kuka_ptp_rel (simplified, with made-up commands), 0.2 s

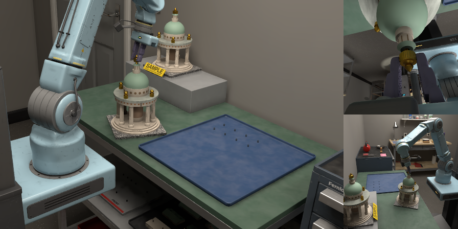R joints -18 25 5 97 -21 89 -5, 463 183 273, -31 0 -95, 0 -100 0, 20. Torso joints 529. Camera -429 -1001 729, 61 67 -42, 75 -66 5

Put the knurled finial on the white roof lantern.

PTP_REL {A1 0.00, A2 0.15, A3 -0.02, A4 0.13, A5 0.14, A6 -0.37, A7 0.10}
GRIP(0.5)
